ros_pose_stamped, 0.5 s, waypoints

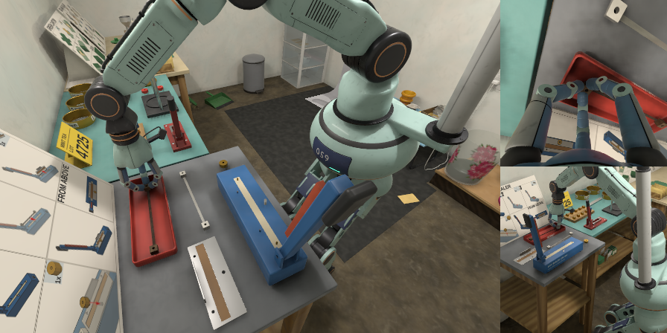R 555 -200 24, 1 1 -100, 23 97 2, 8, tips 0 -8 145, 12 6 145, -13 5 145. Base. Camera 586 342 498, -42 -61 -67, -81 58 -2
pose: {position: {x: 0.5554, y: -0.2002, z: 0.0244}, orientation: {x: 0.117, y: 0.993, z: 0.007, w: 0.002}}
gripper: {position: 0.0078}
thumb: {thumb_x: 0.0000, thumb_y: -0.0083, thumb_z: 0.1446}
index: {index_x: 0.0122, index_y: 0.0061, index_z: 0.1449}
middle: {middle_x: -0.0126, middle_y: 0.0054, middle_z: 0.1452}
base: {forward: 0.0000, left: 0.0000, turn_left: 0.000}

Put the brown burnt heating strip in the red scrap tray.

pose: {position: {x: 0.5552, y: -0.1998, z: 0.0195}, orientation: {x: 0.117, y: 0.993, z: -0.004, w: 0.003}}
gripper: {position: 0.0121}
thumb: {thumb_x: 0.0000, thumb_y: -0.0061, thumb_z: 0.1435}
index: {index_x: -0.0178, index_y: -0.0009, index_z: 0.1249}
middle: {middle_x: 0.0183, middle_y: -0.0006, middle_z: 0.1252}
base: {forward: -0.0001, left: 0.0001, turn_left: 0.000}
